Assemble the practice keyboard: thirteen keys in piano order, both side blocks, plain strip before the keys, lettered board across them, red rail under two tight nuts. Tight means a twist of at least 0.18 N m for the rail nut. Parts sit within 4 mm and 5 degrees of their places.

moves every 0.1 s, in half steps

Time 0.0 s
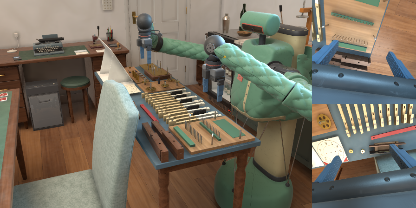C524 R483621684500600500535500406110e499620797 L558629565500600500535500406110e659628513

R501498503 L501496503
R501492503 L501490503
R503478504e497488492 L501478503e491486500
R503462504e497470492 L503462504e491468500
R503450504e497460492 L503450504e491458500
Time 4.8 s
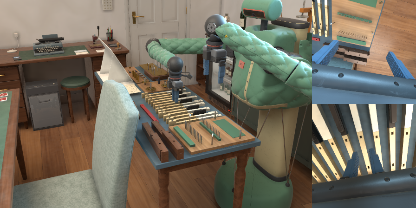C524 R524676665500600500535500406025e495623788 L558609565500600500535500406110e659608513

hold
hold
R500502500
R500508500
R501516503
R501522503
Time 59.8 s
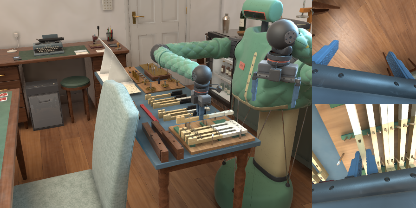C524 R550666586500600501535501407012e505614705 L593602482500600500587500451110e701602517

R503510499
R501502503498500499500
hold
hold
hold
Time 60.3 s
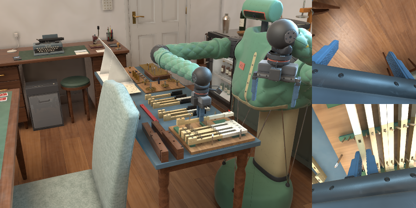C524 R550668586500600500536500407012e505615705 L593602482500600500587500451110e701602517

R501498503
R501500503
R501504503
R501506503
R501506503
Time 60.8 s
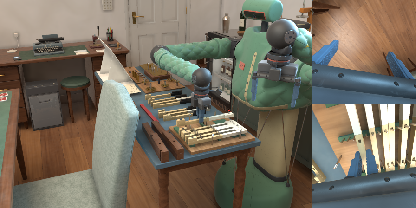C524 R550669586500600500536500407012e505616705 L593602482500600500587500451110e701602517

R501506503
R501508503501500498500
R501508503502498496500
R501506503502498496500
R501506503502500496500
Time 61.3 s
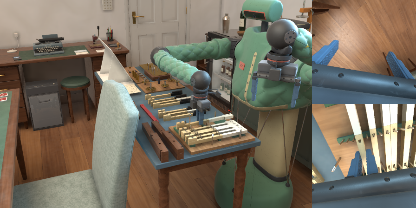C524 R549672586502600501536500407012e505618705 L593602482500600500587500451110e701602517

R503506504
R503506504
R501506503
R501506503
R501506503
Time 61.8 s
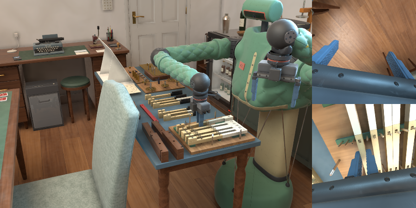C524 R550674586503600502536500407012e505620705 L593602482500600500587500451110e701602517

R502508501499500502500
R502508501497500505500
R501506503497500505500
hold
R501498503
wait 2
R501498503500500500515
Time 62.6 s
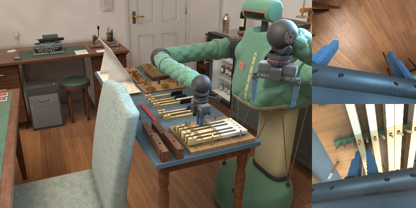C524 R549677586500600500536500407012e505620704 L593602482500600500587500451110e701602517

R501498503500500500505
hold
hold
R501490503
R504476502
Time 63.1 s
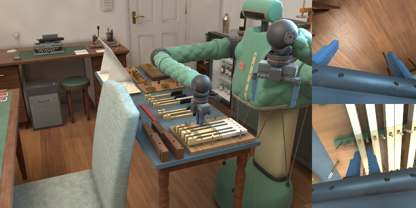C524 R549676586500600501536500407017e505620704 L593602482500600500587500451110e701602517

R499458511
R493440528
R480438553497502501500
R471458579
R464476596500502500503
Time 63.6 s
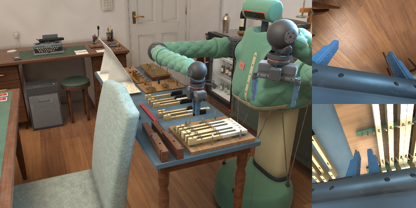C524 R546664597500600499535499406017e501614715 L593602482500600500587500451110e701602517

R462486602
R462494602
R462498602
R462504602
R462510602
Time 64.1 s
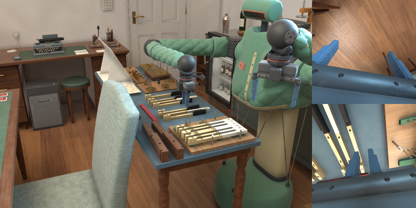C524 R534664627500600499535499406020e494614744 L593602482500600500587500451110e701603517

R467526591503502499500
R474546572
R483550547
R494538521500500500500
R499524506
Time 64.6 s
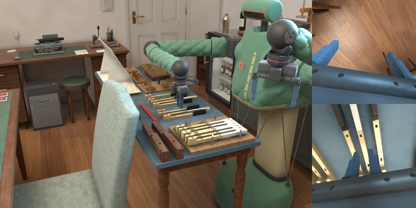C524 R529675640500600500534500406020e492621761 L593602482500600500587500451110e701603517

R501510503
hold
hold
R501502503
R502508501
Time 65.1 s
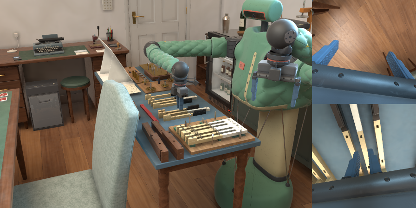C524 R529676640500600500534500406020e493622761 L593602482500600500587500451110e701603517

R502516501
R502522501
R501526503
R501524503e500514496
R501518503e501506489
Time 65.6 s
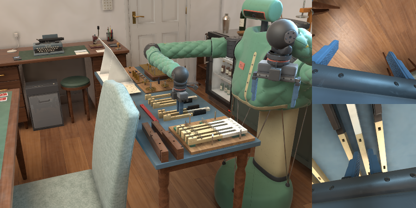C524 R529683640500600500534500406020e493625761 L593602482500600500587500451110e701602517

R501512503e501510489
Re501508489
Le491484500
hold
R501498503500500500480
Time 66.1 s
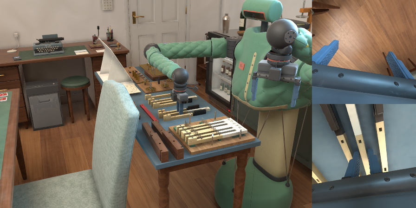C524 R529684640500600500534500406020e493626761 L593602482500600500587500451110e701602517

hold
hold
hold
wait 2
R502484501
R502470501
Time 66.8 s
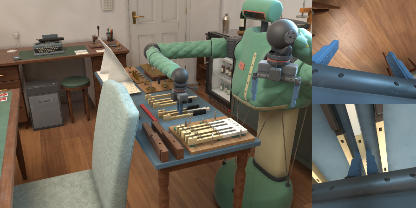C524 R529684640500600500534500406012e493625761 L593602482500600500587500451110e701602517

R504446497
R506428492
R514420469
R523426447
R533448427
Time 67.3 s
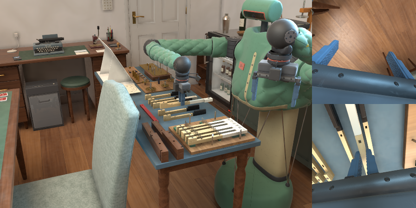C524 R532666633500600500534500406012e493616753 L593602482500600500587500451110e702602517

R536468415
R537484409500498500500
R537492409497498501500
R540498408497498501500
R539502410
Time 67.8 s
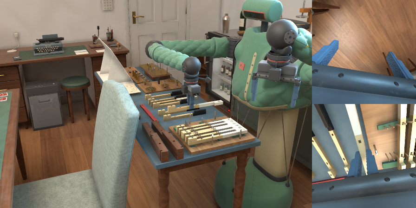C524 R540662610500600501535500406012e497614726 L592602482500600500587500451110e701602517

R535508419
R531514430
R518518460
R506520488
hold
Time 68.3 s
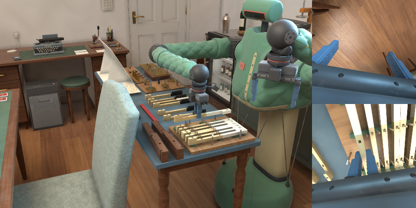C524 R547666593500600501535501406012e502616711 L593602482500600500587500451110e701602517

R501502503
hold
R502498501500498500500
hold
hold
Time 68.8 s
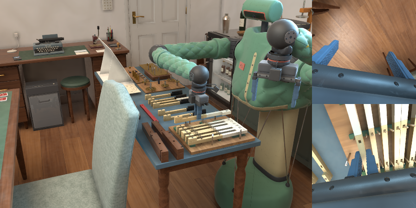C524 R547668592500600500536500407012e502616711 L593602482500600500587500451110e701602517

hold
hold
R501500503
R501504503
R501506503
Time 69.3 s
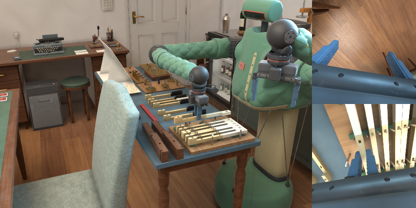C524 R547669592500600500536500407012e502617711 L593602482500600500587500451110e701602517

R501506503
R501506503
R501506503501500498500
R501506503502500496500
R501508503500500496500
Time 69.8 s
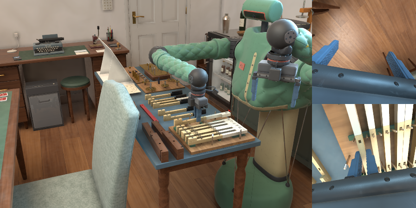C524 R547671592501600501536500407012e502619711 L593602482500600500587500451110e701602517

R503508504
R503506504501500498500
R501506503
R501508503
R501506503
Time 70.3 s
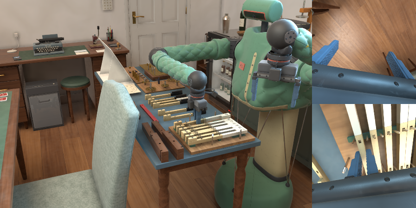C524 R547674593503600501536500407012e502621711 L593602482500600500587500451110e701602517

R501506503499500502500
R501506503
R504508502498500504500
R502506501497500505500
hold
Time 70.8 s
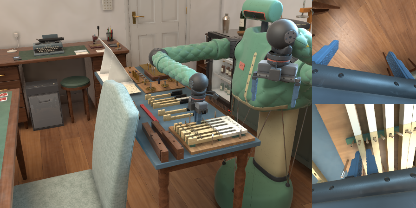C524 R547677592500600500536500407012e502621711 L593602482500600500587500451110e701602517

hold
R501498503500502500515
R501498503500502500505
hold
hold
R501494503
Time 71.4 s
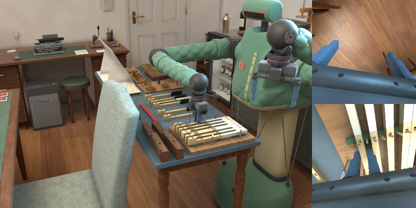C524 R547677592500600500535500406017e502621711 L593602482500600500587500451110e701602517

R501484503
R501470503
R501454503
R500444509
R491450531
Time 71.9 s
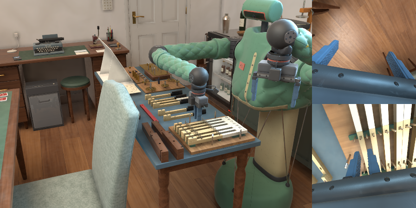C524 R547668593500600500535500406017e502617711 L593602482500600500587500451110e701602517

R483462556499500502508
R475478579e477488567
R469486596
R467492600
R466496602
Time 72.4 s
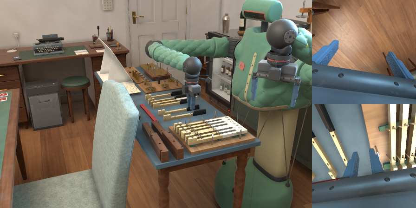C524 R540663614499600499535500406025e496613733 L592602482500600500587500451110e701602517

R466498602
R466498602
R469498601
R467498604
R467498600
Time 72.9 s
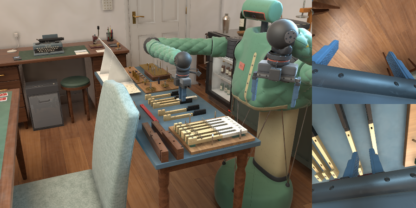C524 R531663642499600499535500406025e493615762 L593602482500600500587500451110e701602517

R467498600e504504598
R467498600e509502597
R467498600e513506603
R467508600e517516603
R469518596e522516594
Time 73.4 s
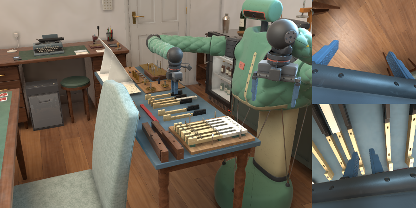C524 R523663666499600499535500406025e496616792 L593602482500600500587500451110e702602517

R472536580
R480550557
R490546533
R499532511
R501516503
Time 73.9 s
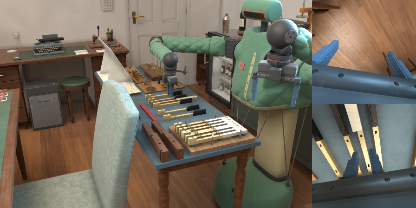C524 R518675682500600500535500406025e501622807 L593602482500600500587500451110e701602517

hold
hold
R501502503
R501510503
R500520500
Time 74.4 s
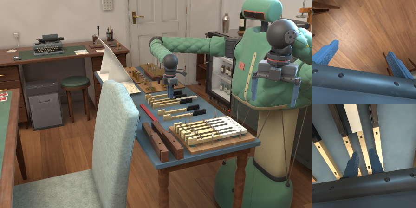C524 R518676682499600500535500406025e501623807 L593602482500600500587500451110e701602517

R500526500
R501522503
R503514504
R501506503
hold
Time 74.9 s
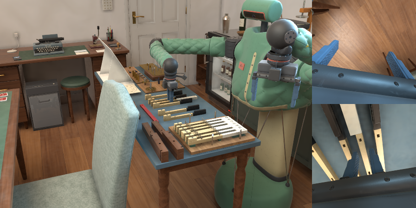C524 R517682682500600500535500406025e501626807 L593602482500600500587500451110e701602517

hold
R502496501500498500475
hold
hold
hold
hold
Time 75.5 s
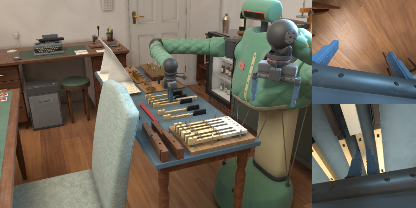C524 R517682682500600500536500407012e501626807 L593602482500600500587500451110e701602517

R501498503
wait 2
R501484503
R501468503
R503440499e495470488 Le494492499
R507420490e493458478 Le494492499
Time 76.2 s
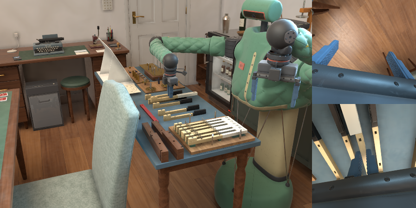C524 R518673681499600500536500407012e500623807 L593602482500600500587500451110e702602517

R515418465e483460449 Le494492499
R523432438e477468417
R529452416e474476397
R534474407e477488387
R538486400e480494382
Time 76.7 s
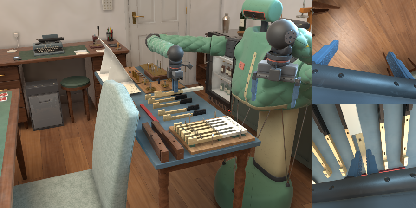C524 R524660660500600501536501407012e495614785 L592602482500600500587500451110e701602517

R536496404497500501500e487500385
R538496400e492498379
R537496402
R538498400499500502500
R537498402
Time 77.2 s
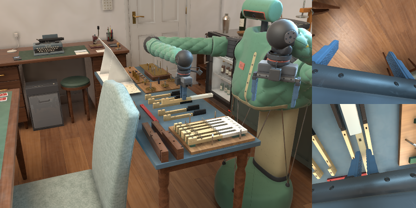C524 R534660633499600500536501407012e493612754 L593602482500600500587500451110e701602517

R536496404
R538496400497500501500
R536498404
R535502405
R531508413499500502500
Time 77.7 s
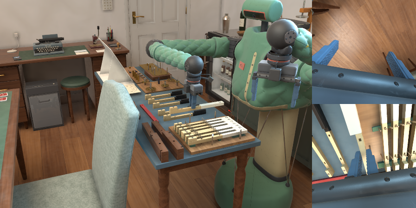C524 R543661605499600500535500407012e498612725 L593602482500600500587500451110e701602517

R526512428
R518516455
R508518484497500501500
R501512498
hold
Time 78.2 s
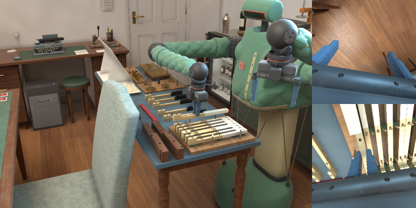C524 R546665596498600499535500406012e501614714 L592602482500600500587500451110e701602517

R501496503
hold
hold
R501498503
R501500503
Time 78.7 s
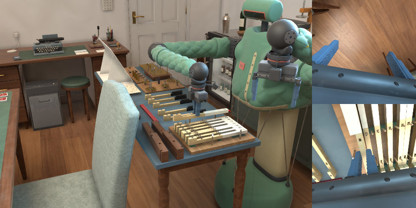C524 R546665596498600499535500407012e501614714 L593602482500600500587500451110e701602517

R501504503
R501506503
R501506503
R501506503
R501506503501500498500
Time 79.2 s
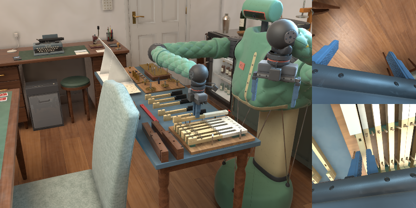C524 R546668596498600499536500407012e501615714 L593602482500600500587500451110e701602517

R501506503502500496500
R501506503504500493500
R501506503502500492500
R501506503
R501506503501502498500
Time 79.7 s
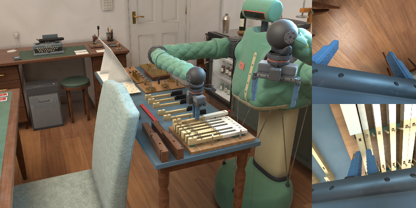C524 R546670596503600501536500407012e501618714 L593602482500600500587500451110e701602517

R501506503
R501508503500500500500
R501508503
R501506503
R504504502498500504500
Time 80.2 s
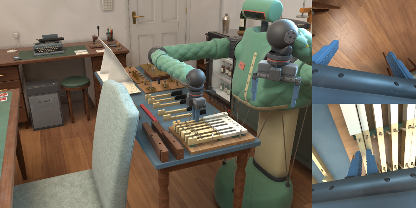C524 R546673596503600501535500406012e501620714 L593602482500600500587500451110e701602517

R504502502496500507500
hold
R501498503
hold
hold
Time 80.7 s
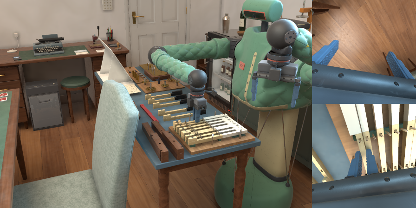C524 R546674596500600500535500406012e501619714 L593602482500600500587500451110e701602517

R501496503500500500514
R501496503500500500505
hold
hold
R501496503
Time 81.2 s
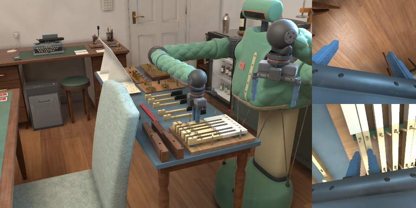C524 R546674596500600500535500406017e501619714 L593602482500600500587500451110e701602517

R501486503
R501472503
R503456504
R503444508
R504444531
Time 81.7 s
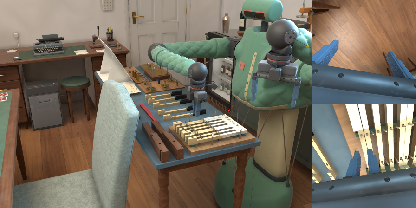C524 R546664597500600500535500406017e501615715 L593602482500600500587500451110e701602517

R508456560500500500506
R509472583
R510484595e482494562
R512494600e481496573
R512502600e483506572
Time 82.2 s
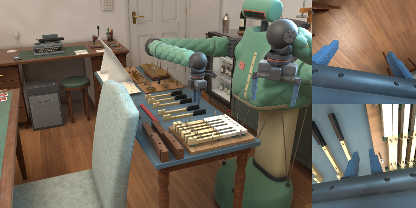C524 R549659620500600499535499406023e496611732 L593602482500600500587500451110e701602517

R512518596
R512530587
R509548565
R505556543
R503548521
